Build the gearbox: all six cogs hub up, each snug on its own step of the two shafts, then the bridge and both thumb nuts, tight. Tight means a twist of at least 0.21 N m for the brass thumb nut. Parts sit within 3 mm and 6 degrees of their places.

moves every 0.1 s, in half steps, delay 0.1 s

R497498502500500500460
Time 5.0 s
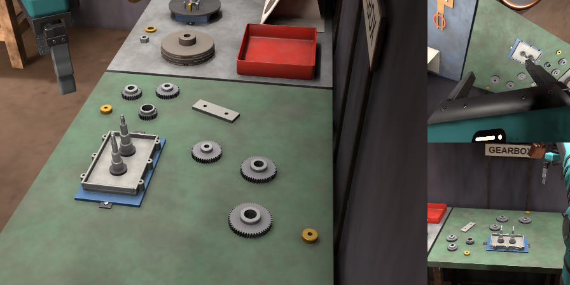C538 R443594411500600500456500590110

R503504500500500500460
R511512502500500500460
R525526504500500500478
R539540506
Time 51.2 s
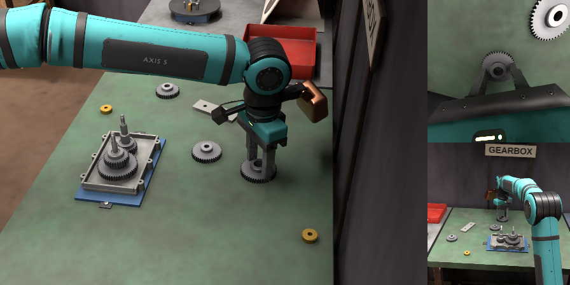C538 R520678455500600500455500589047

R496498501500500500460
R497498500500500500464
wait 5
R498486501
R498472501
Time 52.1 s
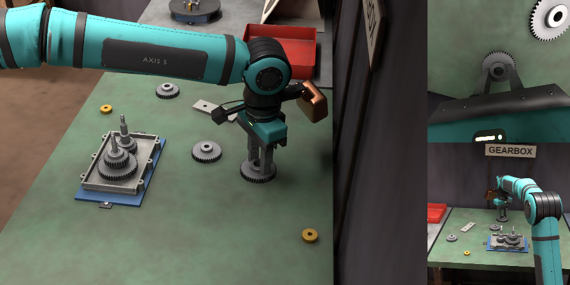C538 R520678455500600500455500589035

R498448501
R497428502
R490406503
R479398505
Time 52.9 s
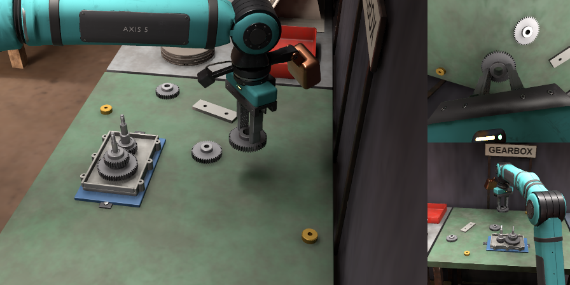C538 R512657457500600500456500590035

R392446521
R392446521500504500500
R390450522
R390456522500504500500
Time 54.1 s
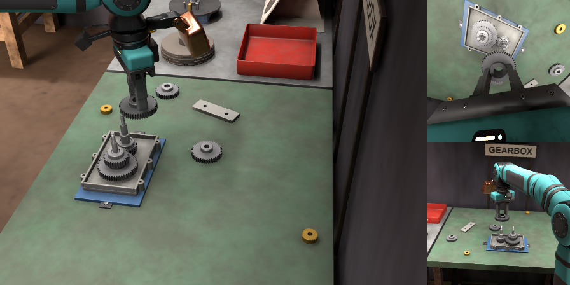C538 R459645467500600500461500592035

R457534509
R478536504
R491522501
hold
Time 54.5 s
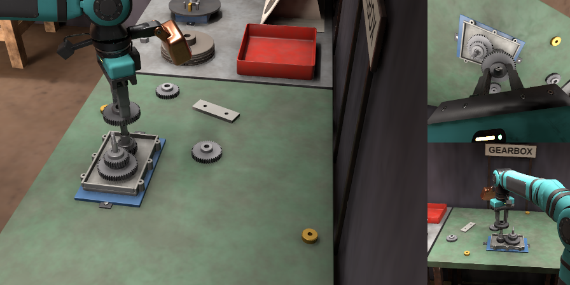C538 R452651468500600500461500592035

hold
R497496500
R497496500500502500500
hold
hold
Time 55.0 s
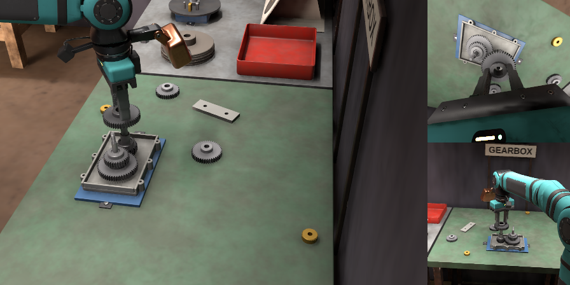C538 R452652468500600500461500592035

hold
R497500500
R497506500
R497514500
R498522501
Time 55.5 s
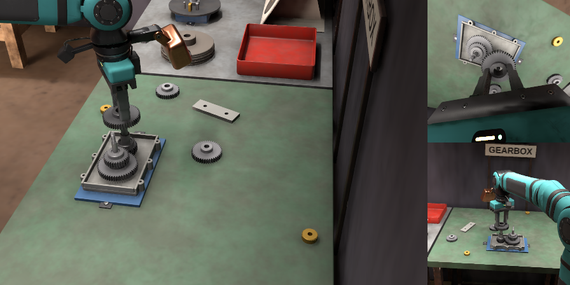C538 R452652468500600500461500592035

R498526501
R498526501
R497522500
R497516500
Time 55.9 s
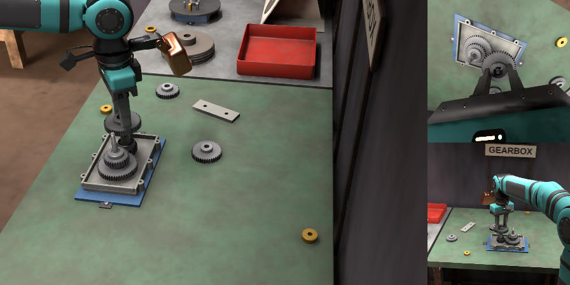C538 R452657468500600500461500592035

R497508500
hold
hold
hold
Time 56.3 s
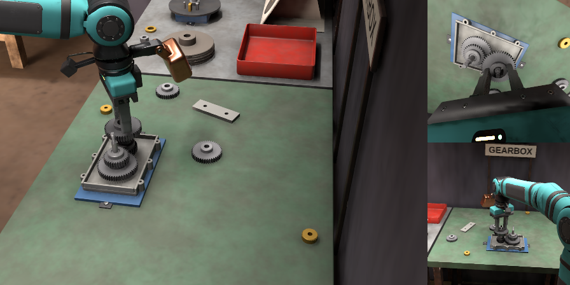C538 R451659468500600500461500592035

hold
R500498500
R502500499500498500500
R502502499
R499504498
R497506500
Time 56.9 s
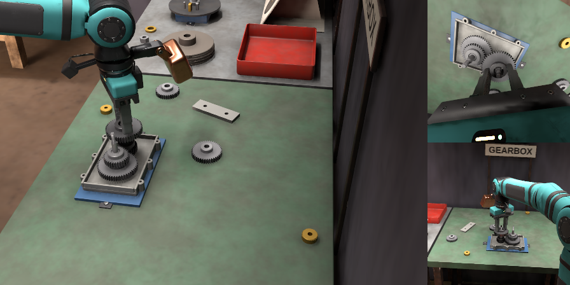C538 R452660468500600500461500592035

R497506500
R498506501
R498506501
R498506501
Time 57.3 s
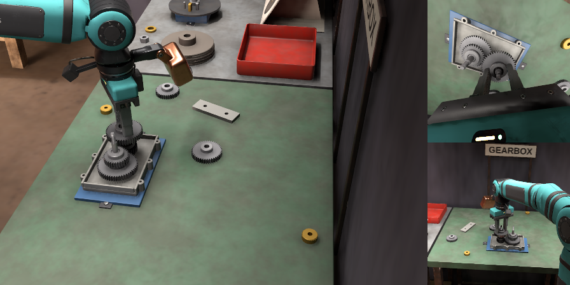C538 R452662468500600500461500592035

R497506500
R497506500
R499506498
hold
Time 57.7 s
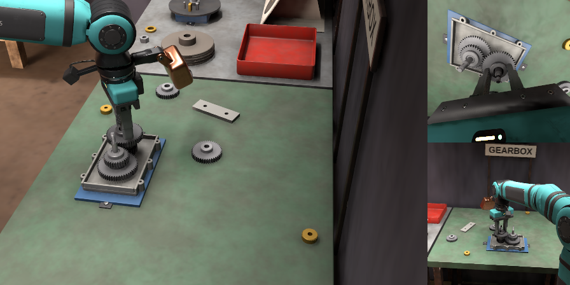C538 R452664468500600500461500592035

hold
hold
R497500500
R497504500
R497508500
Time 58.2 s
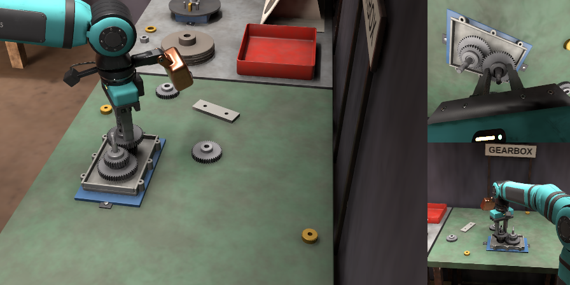C538 R452665468500600500461500592035

R498506501
R498506501
R498504501
R497502500
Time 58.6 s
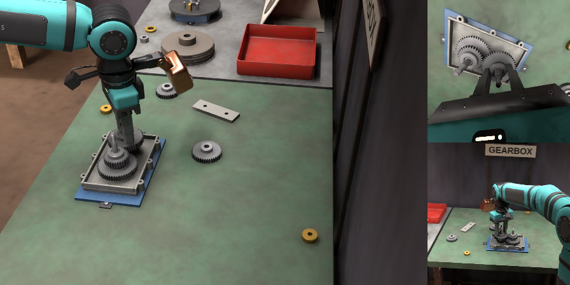C538 R452666468500600500461500592035

R497504500
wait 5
R497500500
R497500500500500500515
R497498500500500500513
hold
hold
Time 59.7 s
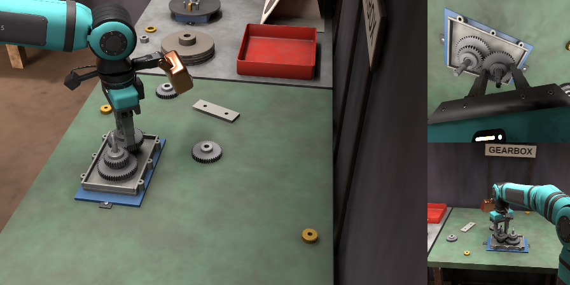C538 R452666468500600500461500592048

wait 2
R499486498
R497472500
R497450500
R497432500
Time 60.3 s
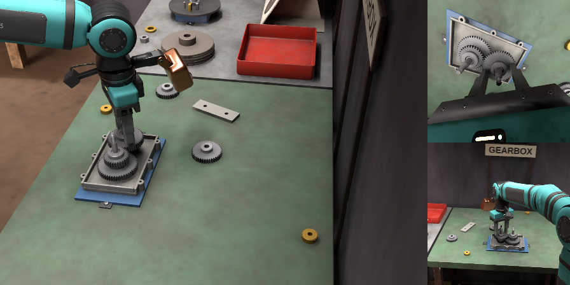C538 R452664468500600500461500592048

R503412500
R512404499
R540420501
R571450503
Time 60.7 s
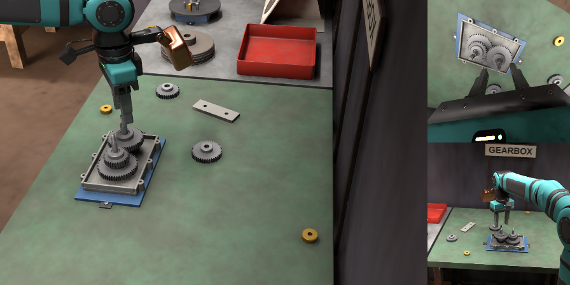C538 R453651468500600500461500592048

R598482506500498500500
R611504507500496500500
R611524507
R603540507500496500500
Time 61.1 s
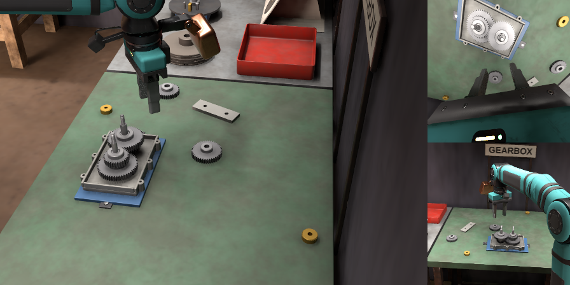C538 R468647469500600500459500591048

R595556506500494500500
R588566506
R577566504
R567560504500496497500
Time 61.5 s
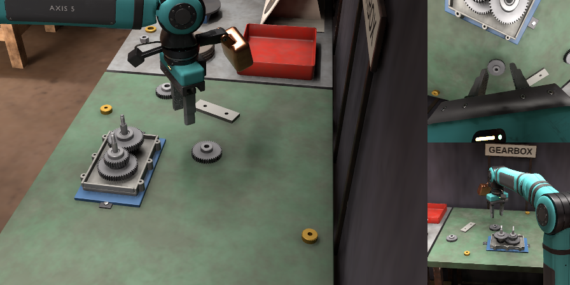C538 R484657470499600500457500590048

R550546501
R536534502
R521518502
hold
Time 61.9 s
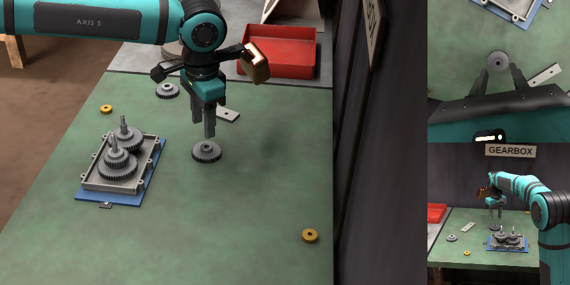C538 R492665470500600500456500590048

R503500500
hold
hold
R497506500500500500492
R498514501
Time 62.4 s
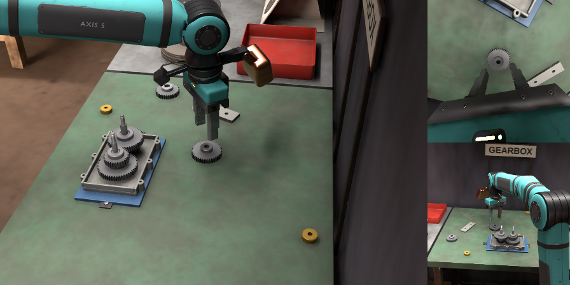C538 R493665470500600500456500590048

R500528500
R501538502
R500544500
R500546500
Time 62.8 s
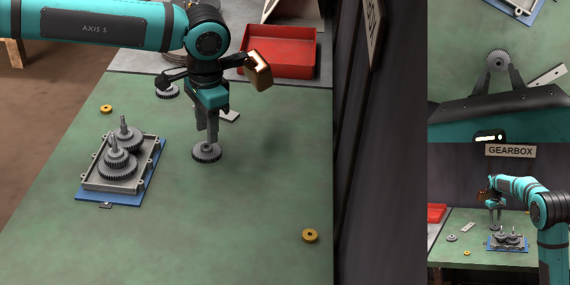C538 R494669470500600500456500590040

R500540500
R500532500
R500520500
hold
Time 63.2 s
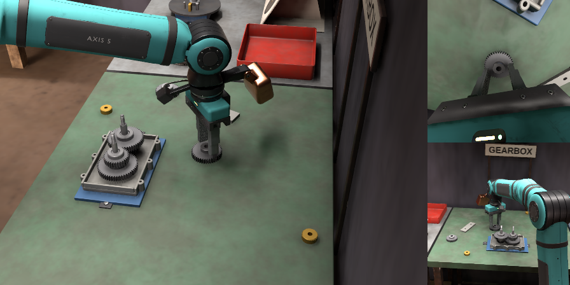C538 R494676470500600500456500590040

hold
hold
R497498500500500500460
hold
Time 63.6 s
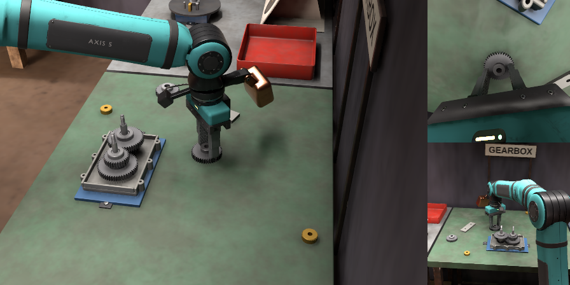C538 R494678470500600500456500590039

hold
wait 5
R498484501
R498468501
R497444500
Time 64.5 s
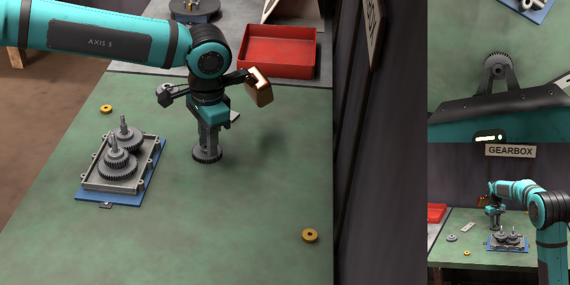C538 R494678470500600500456500590026

R494424499
R482406496
R467396489
R442398480
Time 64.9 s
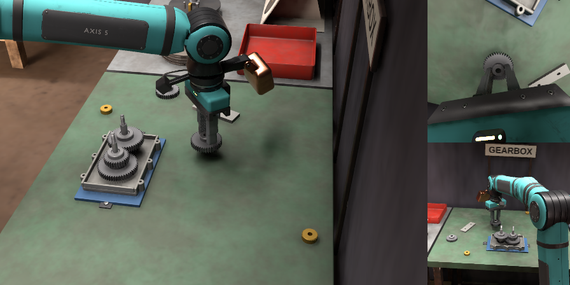C538 R494668470500600500456500590026

R423406474
R409418469
R402426467
R397442463
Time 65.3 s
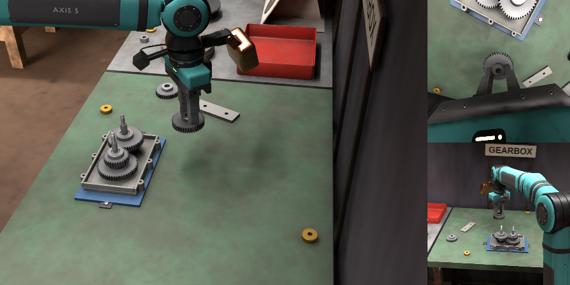C538 R483653466500600500456500590026

R390462461
R384478458
R381488458
R390492461
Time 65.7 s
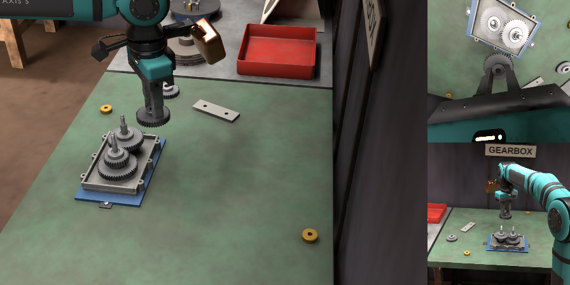C538 R466646460500600500456500590026

R407498466
R435508478
R461516486
R481516494
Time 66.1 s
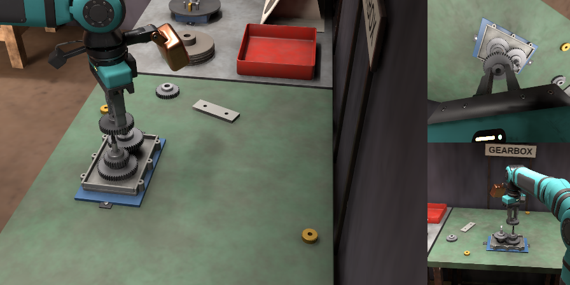C538 R451646454500600500456500590026

hold
hold
hold
hold
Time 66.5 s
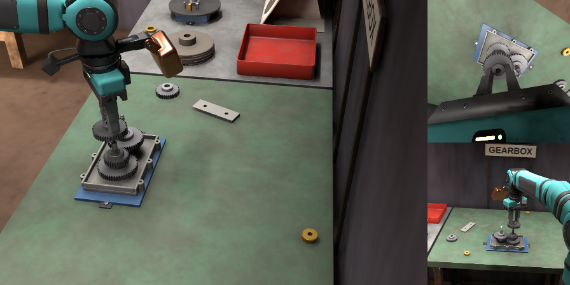C538 R449649453500600500456500590026

R498498501
R501500502
R501502502
R501504502
R498504501
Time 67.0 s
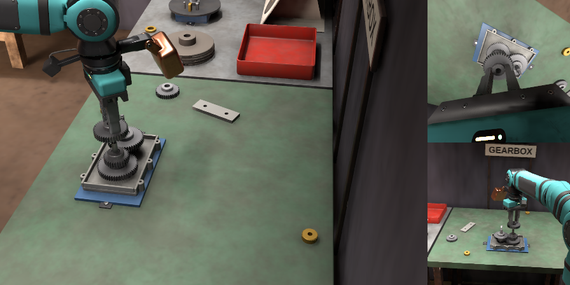C538 R449649454500600500456500590026

R498506501
R497510500
R497512500
R497514500
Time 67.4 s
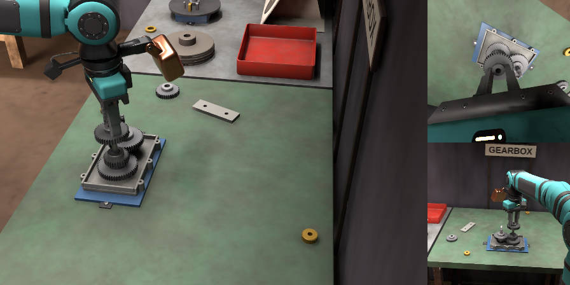C538 R449651454500600500456500590026

R497516500
R497514500
R497512500
hold
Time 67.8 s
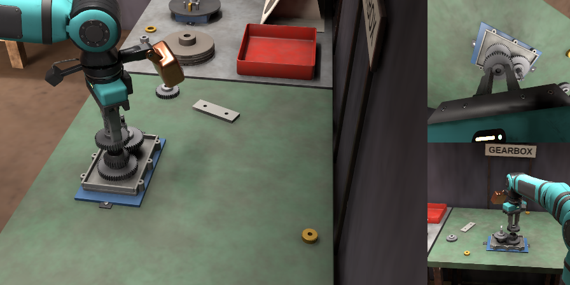C538 R449654454500600500456500590026

hold
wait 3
R501496502
hold
hold
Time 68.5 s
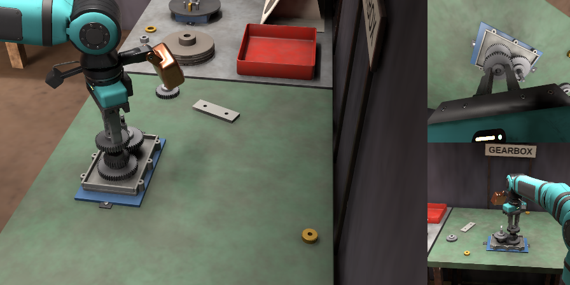C538 R449655454500600500456500590026

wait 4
R498498501
R498500501
R498504501
R497506500
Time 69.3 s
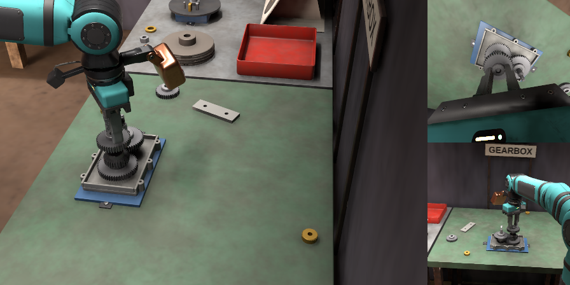C538 R449655454500600500456500590026

R497506500
R497508500
R497508500
R498508501
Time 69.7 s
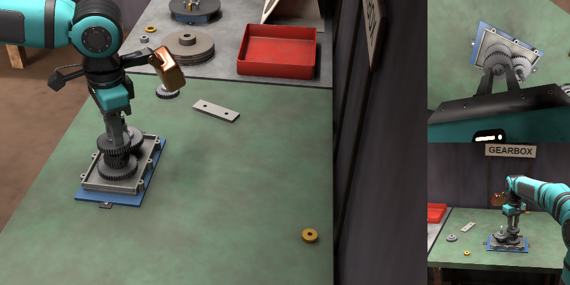C538 R449657454500600500456500590026

hold
hold
hold
R497500500
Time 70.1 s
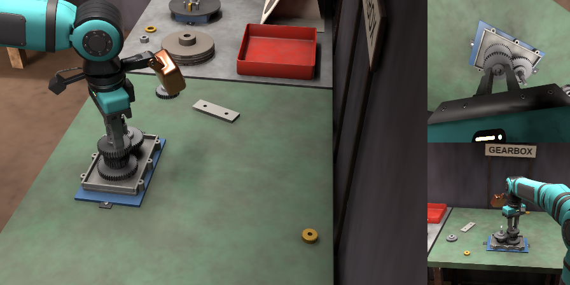C538 R449658454500600500456500590026

R497504500
R497508500
R497508500
R497506500
